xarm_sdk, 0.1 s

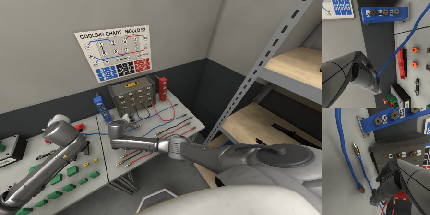R 632 10 62, 16 -62 -76, 98 22 3, 11, tips 16 31 122, 18 71 124, 6 47 80, -11 44 71. L 580 401 237, 16 83 -53, -98 19 0, 0, tips 18 -40 122, 19 -62 124, 7 -48 70, -11 -45 62. Base. Camera 132 -23 713, 65 -22 -73, -32 -95 0
right.set_servo_cartesian([631.6, 9.7, 62.2, 177.9, 40.1, 101.3])
right.set_gripper_position(94)
right.move_thumb(16.5, 31.1, 122.4)
right.move_index(17.7, 71.0, 123.7)
right.move_middle(6.4, 46.5, 79.8)
right.move_ring(-10.6, 43.7, 71.4)
left.set_servo_cartesian([579.5, 401.1, 237.3, 179.7, 58.0, -101.4])
left.set_gripper_position(0)
left.move_thumb(17.9, -39.9, 122.1)
left.move_index(18.8, -62.1, 123.7)
left.move_middle(6.7, -48.1, 69.6)
left.move_ring(-10.7, -45.1, 61.7)
base.move(0.0, 0.0, 0.0)

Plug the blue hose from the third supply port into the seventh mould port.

right.set_servo_cartesian([630.9, 10.3, 57.1, 177.9, 40.1, 101.3])
right.move_thumb(16.3, 31.2, 122.4)
right.move_index(17.4, 70.4, 123.0)
right.move_middle(6.3, 46.8, 80.2)
right.move_ring(-10.6, 43.7, 71.5)
left.set_servo_cartesian([579.4, 401.2, 237.5, 179.7, 58.0, -101.4])
left.move_thumb(17.9, -44.0, 121.1)
left.move_index(19.5, -57.1, 121.6)
left.move_middle(6.7, -47.6, 70.0)
left.move_ring(-10.7, -44.7, 62.4)
